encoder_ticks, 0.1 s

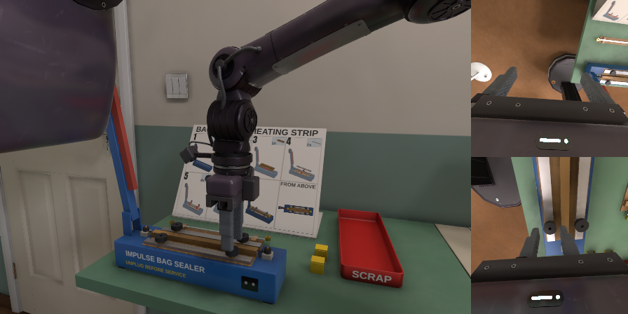R joints 94 49 -116 128 -70 -12 77, 331 -175 103, 0 0 -100, 100 -2 0, 34. L joints 138 44 -130 97 -83 31 132, 494 288 347, 0 0 -100, 0 -100 0, 110. Torso joints 781. Base. Camera -130 -349 341, 92 33 -18, 34 -94 0
3114,2608,727,3507,1255,1906,2926,34,3617,2554,566,3149,1101,2405,3554,110,781,0,0,2048

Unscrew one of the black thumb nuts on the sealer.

3112,2610,726,3505,1258,1905,2922,34,3616,2554,566,3149,1101,2405,3554,110,781,0,0,2048
